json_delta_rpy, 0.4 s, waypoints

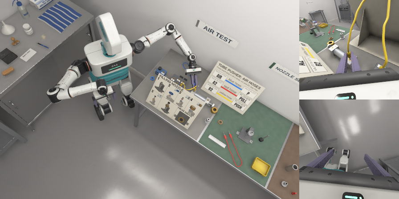R 336 -161 1061, 0 0 -100, 0 -100 0, 128. L 472 581 951, 84 -25 -48, -28 -96 0, 14. Base. Camera 1068 -292 2592, -36 26 -90, 44 89 8

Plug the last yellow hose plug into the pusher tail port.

{"right": {"position": {"x": 0.5, "y": 0.3, "z": -0.1}}, "left": {"position": {"x": -0.1, "y": 0.2, "z": -9.5}, "rotation": {"roll": -0.4, "pitch": -0.3, "yaw": -0.5}, "grip": 0.00}, "base": {"forward": -0.1, "left": 0.0, "turn_left": 0.0}}
